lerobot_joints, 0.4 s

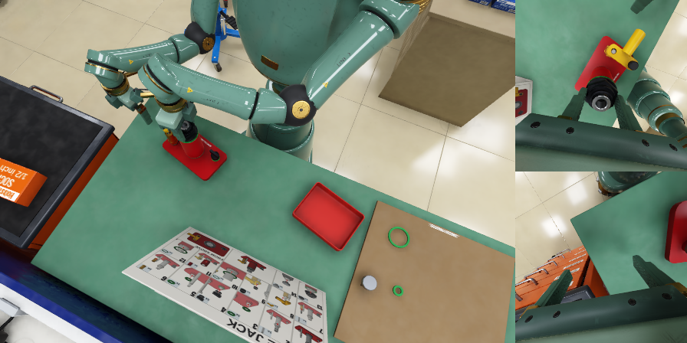R joints 27 -5 17 88 112 142 106, 460 -304 50, 0 0 -100, 0 100 0, 110. L joints 60 -8 -60 72 98 -136 -138, 447 -67 163, 0 0 -100, -96 -29 0, 51. Torso joints 458. Base. Camera 660 321 853, -30 -21 -93, -58 81 1
{"right_j1.pos": 27.2, "right_j2.pos": -4.9, "right_j3.pos": 17.1, "right_j4.pos": 88.0, "right_j5.pos": 112.4, "right_j6.pos": 142.2, "right_j7.pos": 106.5, "right_grip.pos": 100, "left_j1.pos": 60.3, "left_j2.pos": -7.6, "left_j3.pos": -60.2, "left_j4.pos": 71.6, "left_j5.pos": 98.3, "left_j6.pos": -136.4, "left_j7.pos": -138.2, "left_grip.pos": 46, "t1.pos": 457.8, "forward.pos": 0.0, "left.pos": 0.0, "turn_left.pos": 0.0}

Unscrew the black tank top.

{"right_j1.pos": 27.1, "right_j2.pos": -4.9, "right_j3.pos": 17.1, "right_j4.pos": 88.0, "right_j5.pos": 112.4, "right_j6.pos": 142.2, "right_j7.pos": 106.5, "right_grip.pos": 100, "left_j1.pos": 60.8, "left_j2.pos": -7.3, "left_j3.pos": -61.0, "left_j4.pos": 71.8, "left_j5.pos": 98.8, "left_j6.pos": -135.8, "left_j7.pos": -130.0, "left_grip.pos": 38, "t1.pos": 457.9, "forward.pos": 0.0, "left.pos": 0.0, "turn_left.pos": 0.0}
